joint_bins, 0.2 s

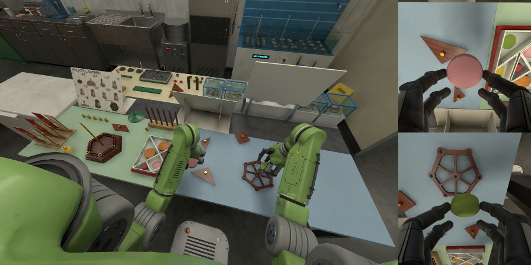R joints 10 -28 84 58 129 153 -69, 451 -210 1035, 1 20 -98, -100 0 -1, 47, tips 18 -30 147, 18 33 147, -18 29 146, -18 -29 146. L joints -13 -31 60 93 120 145 44, 423 130 1010, 17 0 -98, 0 100 0, 56, tips 18 36 146, 18 -37 147, -18 -33 146, -18 33 146. Torso joints 818. Base. Camera 105 19 1657, 59 14 -79, 24 -97 0

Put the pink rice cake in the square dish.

128 128 128 128 128 128 128 92 128 128 128 128 128 128 128 128 128 128 128 128 128 128 128 128 128 128 128 82 128 128 128 128 128 128 128 128 128 128 128 128 128 131 169 128
